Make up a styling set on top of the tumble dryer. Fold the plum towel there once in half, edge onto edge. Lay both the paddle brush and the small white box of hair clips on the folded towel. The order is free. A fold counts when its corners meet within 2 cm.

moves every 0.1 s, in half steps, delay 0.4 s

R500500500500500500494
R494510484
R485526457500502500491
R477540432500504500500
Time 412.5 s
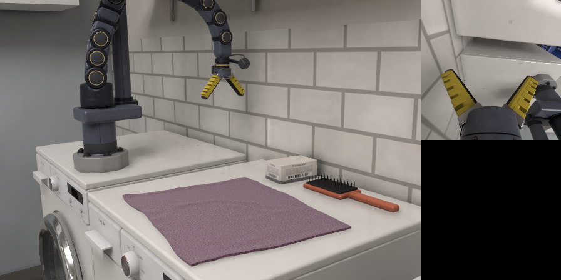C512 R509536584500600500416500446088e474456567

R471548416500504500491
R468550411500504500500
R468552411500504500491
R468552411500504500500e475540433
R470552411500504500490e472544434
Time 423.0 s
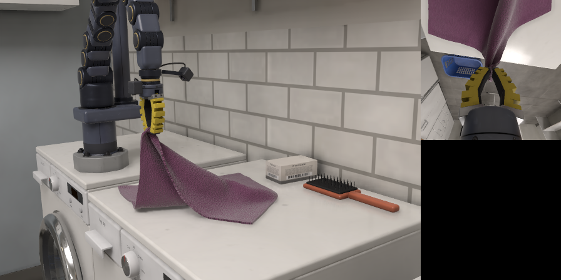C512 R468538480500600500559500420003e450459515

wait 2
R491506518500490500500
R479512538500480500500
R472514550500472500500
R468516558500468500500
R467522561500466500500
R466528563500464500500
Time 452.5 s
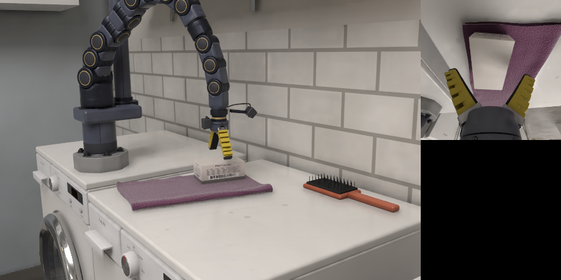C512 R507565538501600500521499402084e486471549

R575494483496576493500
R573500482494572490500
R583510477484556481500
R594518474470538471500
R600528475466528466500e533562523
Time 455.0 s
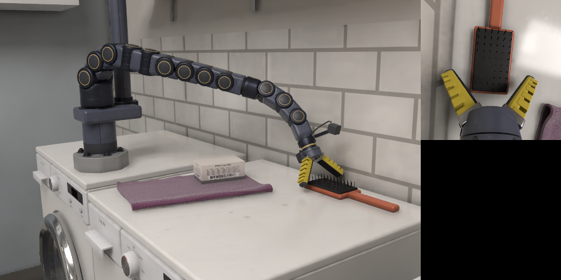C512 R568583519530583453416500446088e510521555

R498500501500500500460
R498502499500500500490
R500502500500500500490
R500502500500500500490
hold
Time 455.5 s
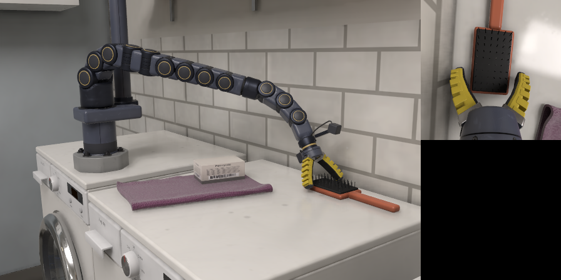C512 R568582520531583453416500445072e510521555

hold
hold
hold
R488502520507500506500
R473502540516500510500
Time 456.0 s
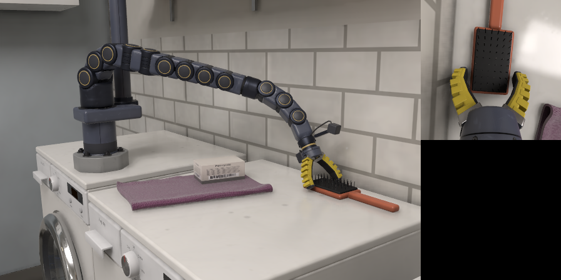C512 R568582520531583453416500445071e510521555

R463502552521500514500
R458502555523500515500
R459502559525500515500
R459502559524500517500
R461502560524500517500
R461502560524500517500
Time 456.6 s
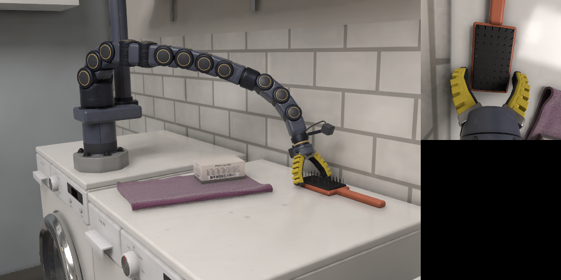C512 R561583530523591465416500445071e509511557

R459502559524500517500
R461502560525500515500
R465500555523500515500
R469502546519500513500
R481502526511500507490
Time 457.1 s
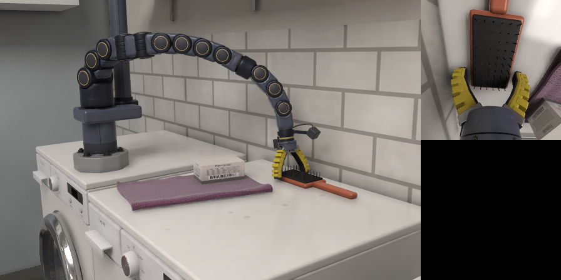C512 R550583546508599487416500445071e508503559

hold
R499502502
hold
hold
hold
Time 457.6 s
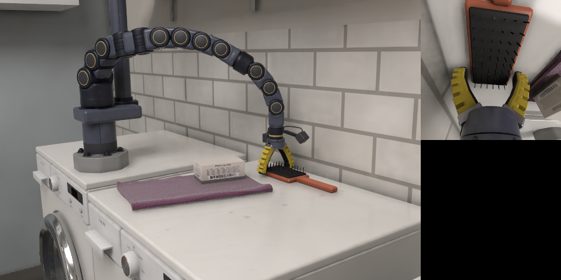C512 R543583555500600500416500445071e507501560

R500500500500500500512
hold
hold
R502500499
R506500491
R516500478
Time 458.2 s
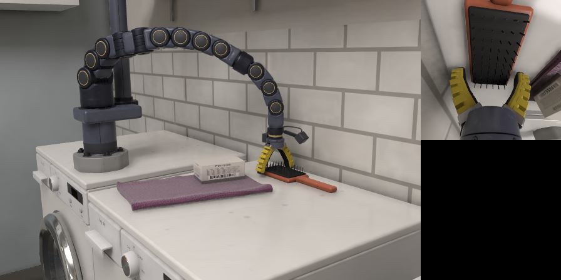C512 R543583556500600500416500446087e507501560

R524502463
R528504458
R526502457
R527500460
R519500468
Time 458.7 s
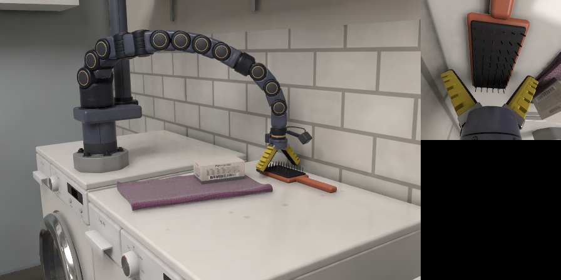C512 R547583550500600500416500446088e508504557

R508502486
hold
hold
R500500500500500500460
R500500500500500500460
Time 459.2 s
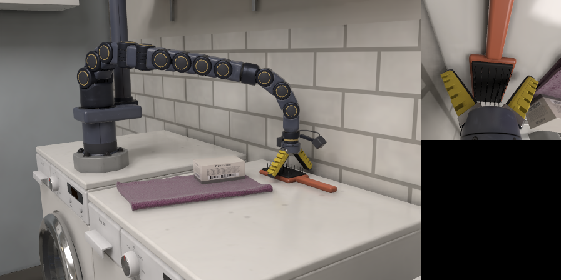C512 R552584542500600500416500445088e509514552

R500500500500500500460
R499500502500500500490
R499500502500500500490
R500500500500500500490
hold
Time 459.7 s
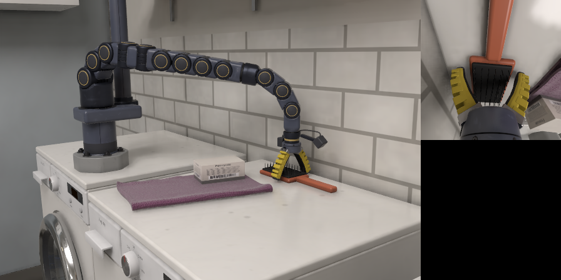C512 R552583542500600500416500445072e509514552

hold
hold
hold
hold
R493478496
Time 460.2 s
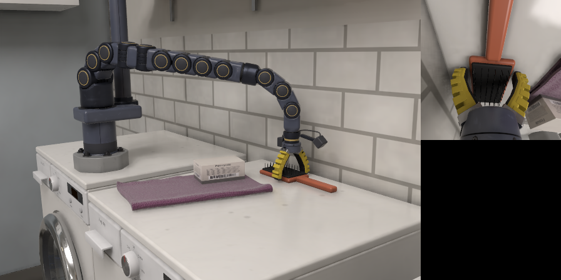C512 R552583542500600500416500445071e509514552

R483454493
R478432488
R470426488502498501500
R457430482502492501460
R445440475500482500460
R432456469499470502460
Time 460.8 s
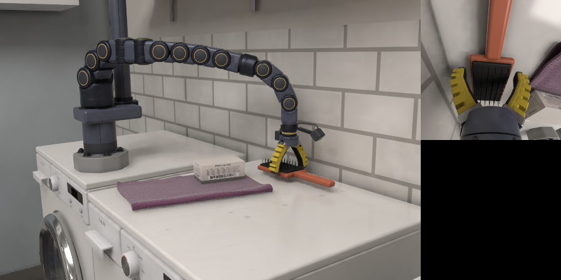C512 R549575541501600499416500445078e507502551

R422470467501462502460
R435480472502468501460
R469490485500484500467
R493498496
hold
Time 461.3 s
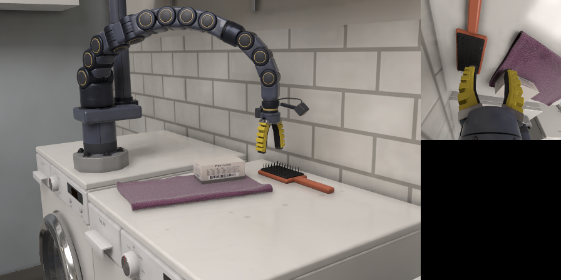C512 R533561534500600500429500429034e497481549

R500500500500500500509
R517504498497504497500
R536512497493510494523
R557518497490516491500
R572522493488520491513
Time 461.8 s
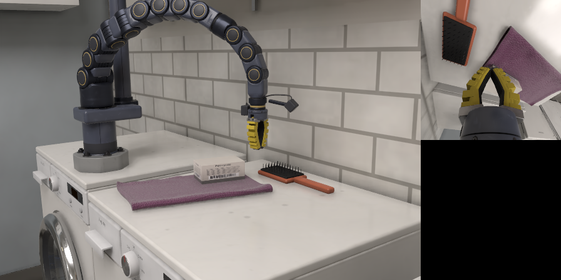C512 R529560532501600500435500424000e495478548

R581526493487524488500
R583526493485524488507
R571524496487520488500
R559520495489516489500
R536512495493512494500
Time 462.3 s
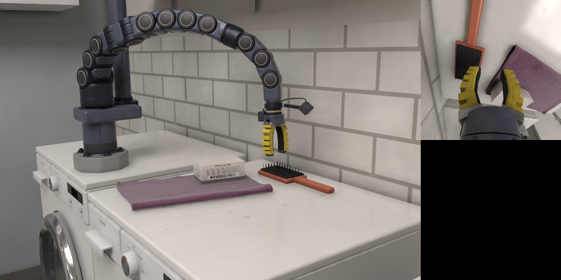C512 R547565531508599489422499437044e501489548

hold
hold
R500500500
hold
R500514500498500499500
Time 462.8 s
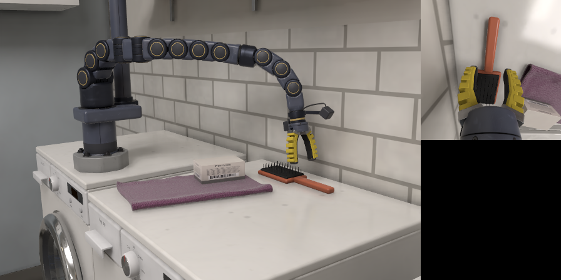C512 R557569530512598481416500446046e507503550

R502534501497502497500
R502544501
R500542500
R500540500
R500540500
R500526500
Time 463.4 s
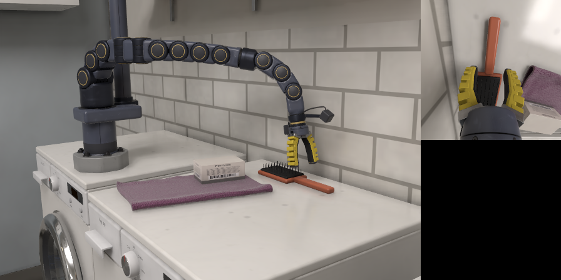C512 R557573530513597480415500447046e507507551

R500508500
hold
hold
R501500498500500500460
R500500500500500500460
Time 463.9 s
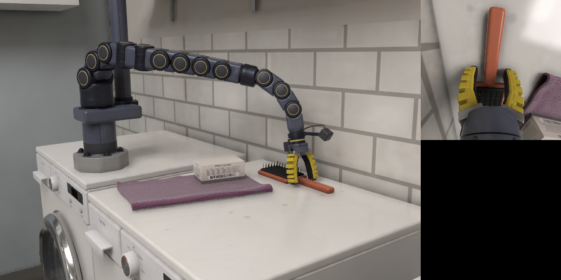C512 R557582530513597480415500447046e508514551

R500500500498500499460
R502500501500500500472
R500502500
R499502502500500500500
hold
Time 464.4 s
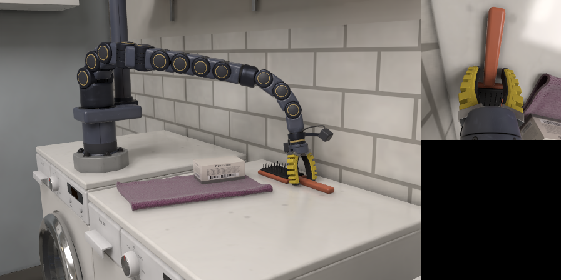C512 R557582530513597480415500447023e508513551

hold
R490480497
R483454495
R475432491
R467424493
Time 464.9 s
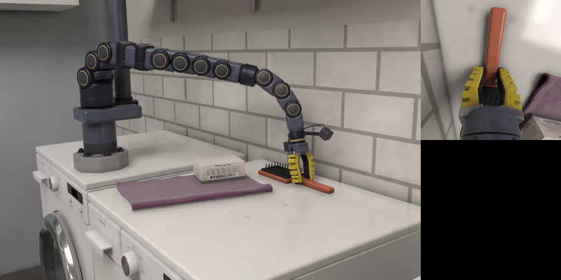C512 R557582530513597479415500447020e508513551

R455426490502488501500
R440436486502474501500
R424454482502462501500
R414466481501454502500
R409474477499450502500
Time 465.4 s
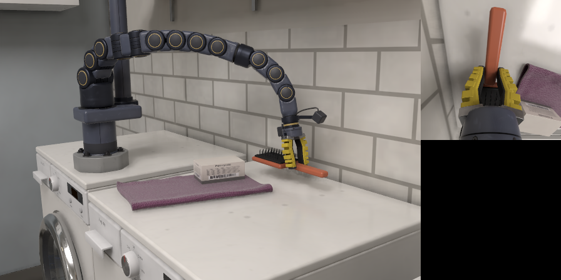C512 R551567528514597479416500446019e503491550

R409480477499448502500
R412486480501444502500
R416492481502440501500
R418500482502438501500
R418504482500436500500
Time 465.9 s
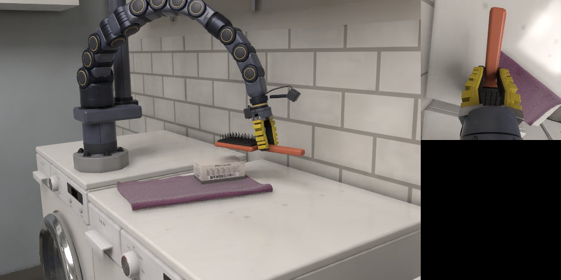C512 R529557522521597486443500417019e489471547

R418506482499436502500
R418508482499440502500
R429516481500448500500
R440526484500458500500
R458538489500476500500
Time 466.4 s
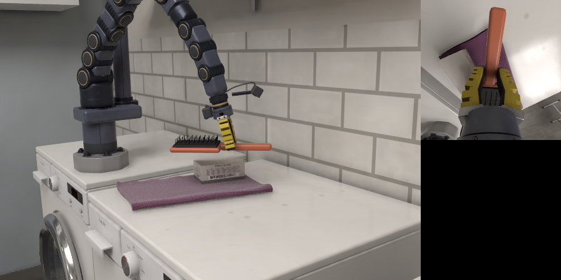C512 R503556517524597501503500400019e468467531

R473544493
R488530499
R496512501
R500500500
R500498500499500502500
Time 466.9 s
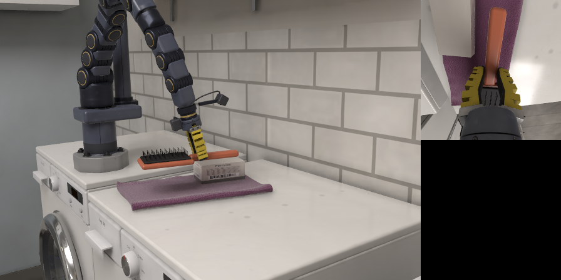C512 R489564513524597508533500406019e456473520

hold
R500502500
R500520500
R500540500
R500546500
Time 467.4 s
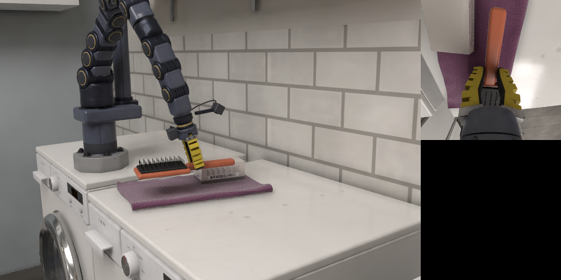C512 R488566513523597508533500406019e456474520

R500546500
R500540500
R501530498
R501516498
R500506500500500500527
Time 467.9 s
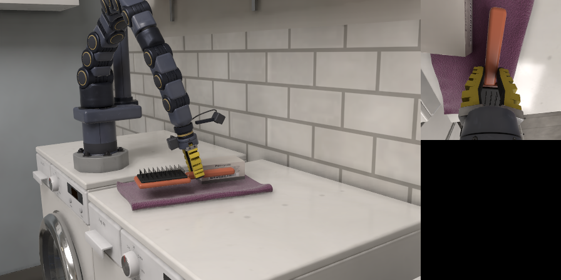C512 R488575513523597508533500406019e458482518

hold
R500500500
hold
hold
hold
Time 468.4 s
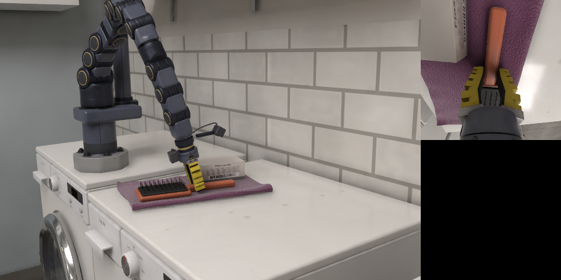C512 R488579513523597508533500406034e459486517

R500474500
R500446500
R500424500
R500412500500500500510
R500414500
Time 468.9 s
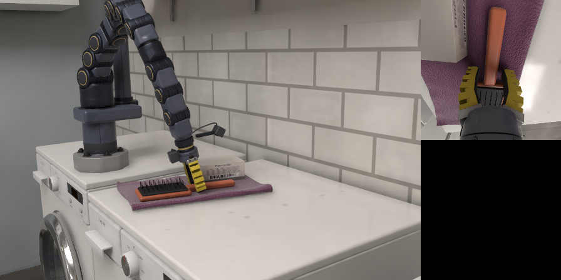C512 R489577513523597508533500406040e459484518

R500418500500500500531
R500424500
R499428502502500501540
R500434500502500501540
R500444500500500500537
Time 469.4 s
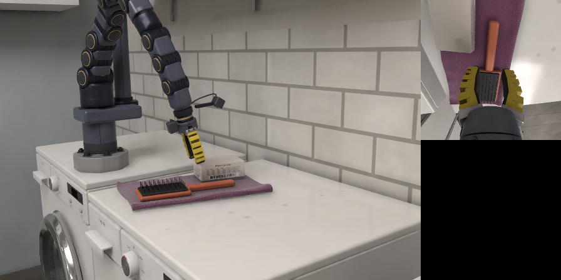C512 R488557513523597508533500406040e454466523

R502468501
hold
R500498500
hold
hold
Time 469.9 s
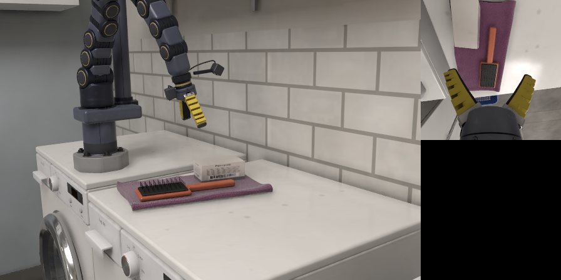C512 R488540513523597507532499405088e450455528

hold
hold
hold
hold
hold
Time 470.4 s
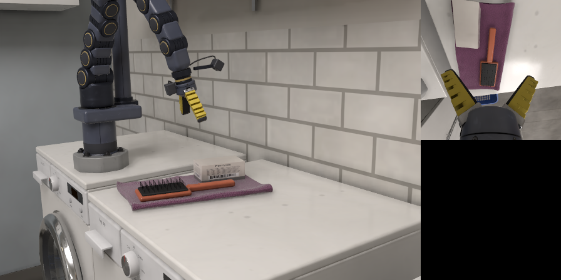C512 R488539513523597508532500405088e450455528

hold
hold
hold
hold
hold
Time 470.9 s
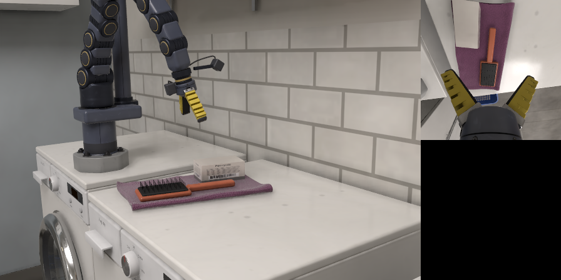C512 R488539513523597508532500405088e450455528

done
